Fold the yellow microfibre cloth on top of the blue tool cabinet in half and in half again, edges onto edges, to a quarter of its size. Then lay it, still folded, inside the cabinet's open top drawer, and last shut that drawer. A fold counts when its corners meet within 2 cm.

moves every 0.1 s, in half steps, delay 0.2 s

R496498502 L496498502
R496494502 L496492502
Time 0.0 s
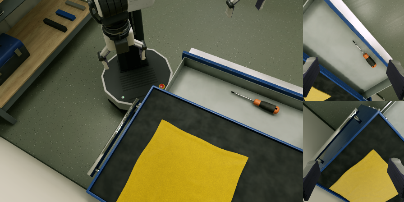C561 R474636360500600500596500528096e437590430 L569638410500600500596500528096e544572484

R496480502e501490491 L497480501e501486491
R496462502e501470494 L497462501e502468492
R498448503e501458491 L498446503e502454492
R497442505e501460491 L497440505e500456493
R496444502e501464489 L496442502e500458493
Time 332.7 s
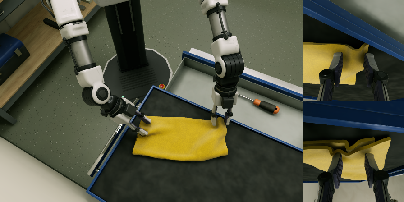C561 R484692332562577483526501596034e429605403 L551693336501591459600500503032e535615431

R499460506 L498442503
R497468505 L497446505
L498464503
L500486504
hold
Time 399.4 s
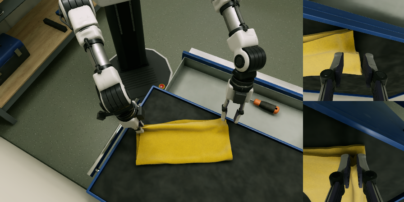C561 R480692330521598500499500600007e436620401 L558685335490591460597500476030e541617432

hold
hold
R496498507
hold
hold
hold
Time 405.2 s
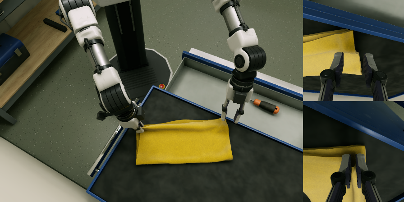C561 R480692330521598500499500600007e436621401 L558685335490591460597500476030e541617432

R490494501
R487494499
R487496499
R488500500
R492502502
R495502504
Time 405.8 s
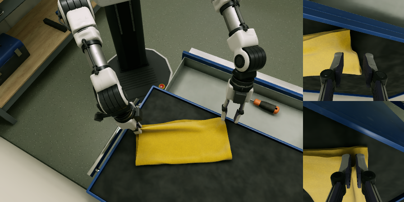C561 R478692329521598500499500600007e435621401 L558685335490591460597500476030e541617432

hold
hold
R496498507
hold
hold
R497498505500500500511
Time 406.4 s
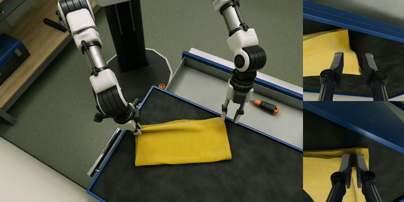C561 R477692328521598500499500600007e435623400 L558685335490591460597500476030e541617432

R496498502500500500521
R496496502
R495492501498500499525
R494484503
R490474506500500500500
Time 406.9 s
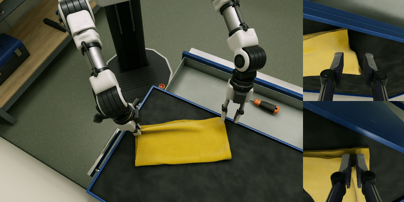C561 R477692328520598500499500600007e435624400 L558685335490591460597500476030e541617432

R482466508
R474466508
R479476509
hold
hold
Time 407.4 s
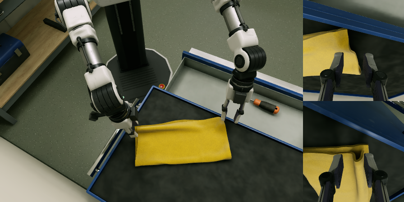C561 R474686327521598500499500600032e433619400 L558685335490591460597500476030e541617432

hold
hold
R497498505
R497498501498506496496
R500498493496514491500
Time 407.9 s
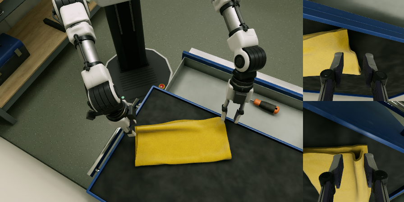C561 R474685328520598500499500600032e433617401 L558685335490591460597500476030e541617432

R502496485493524484490
R504498477492534477500
R504496472492540474493
R505496471490542473500
R506494469490542473494
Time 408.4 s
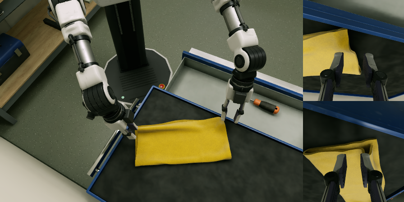C561 R474685323531595491518503598018e431614401 L558685335490591460597500476030e541617432

R506496469490542473500
R506496469490542473491
R505498471488544472500
R507500472488540477500
R510504471489532482500
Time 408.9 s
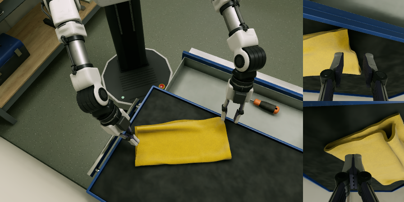C561 R476685315544585471552502585000e428610401 L558685335490591460597500476030e541617432

R515514469492526486500
R519522471492524491500
R516526479494518494500
R508520491
R501516498
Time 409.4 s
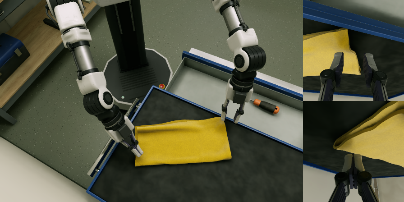C561 R480688307545576453572500569000e430613400 L557685335491591460597500476030e541617432

R499516502
R498516503
R498512503
hold
hold
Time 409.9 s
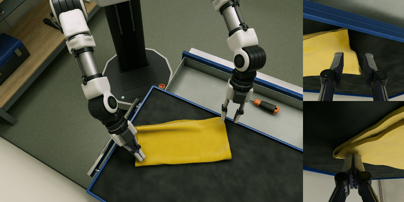C561 R481693305544576452574500568000e431618400 L557685335490591460597500476030e541617432

R499498506
hold
hold
R496500502
R497500501
R497498498
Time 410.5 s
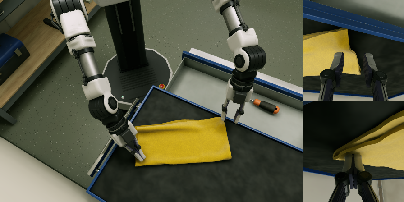C561 R481694305544576452574500568000e431619399 L558685335490591460597500476030e541617432

R498498496
R498498496
R498498496
hold
hold
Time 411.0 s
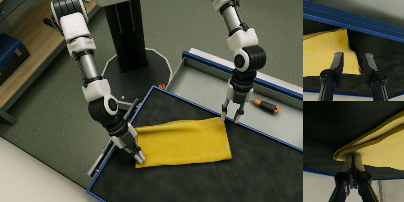C561 R481694303544576452573500568000e431621399 L558685335490591460597500476030e541617432

hold
L474494508497506501492
R498498503 L448488510494514503480
L421482513491522504500
L405480513491528504489
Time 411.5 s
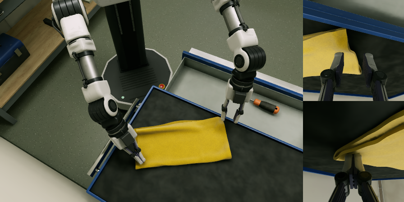C561 R481694303544576452573500568000e430622399 L556685335490591460597500475025e541616432

L396484512491530504500
L396488512490530506500
L397494510491532508500
L396498509491536508500
L395500507491536508500
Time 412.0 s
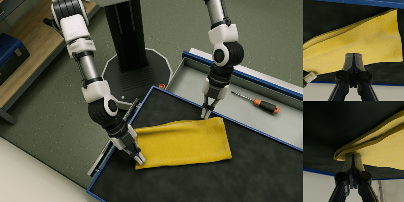C561 R481694303544576452573500568000e431623398 L534681337478587456589500454000e531604434

L396502505491536508500
L398506506492538509500
L400508505492540509500
L408508503493530508500
L420510498497518505500
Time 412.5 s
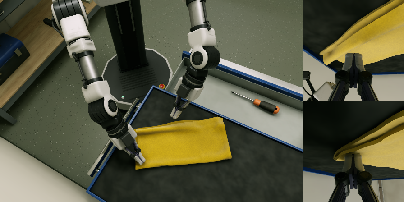C561 R480694303544576452573500568000e431623398 L509682338460582459571500430000e521604433

L430512494498512503500
L438518492498512503500
L454522492
L469524494
L483520497
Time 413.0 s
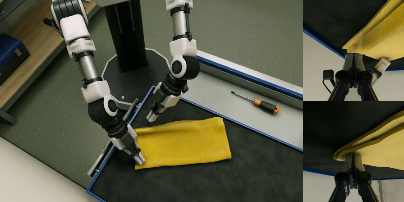C561 R480694303544576452574500568000e431623398 L489685336450579465558500418000e513612430

L493514500
L498506503
hold
hold
hold
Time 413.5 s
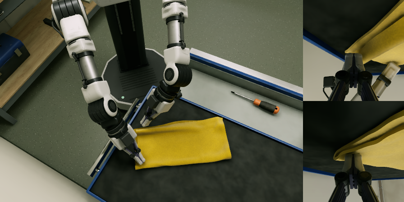C561 R480694303544576452573500568000e430623398 L485690335449579465557500418000e512619428

hold
L502498504
L504498505
hold
L503498506
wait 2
